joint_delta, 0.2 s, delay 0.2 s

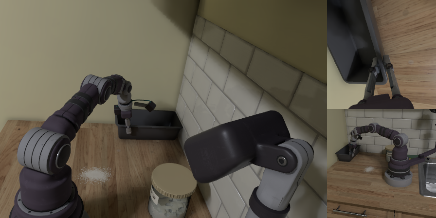R joints -20 70 5 45 12 44 -122, 412 135 60, 35 5 -93, -68 -67 -29, 9. Camera -218 -329 550, 78 42 -45, 54 -82 17

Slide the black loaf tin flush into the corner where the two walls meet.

R500496500504500500499540
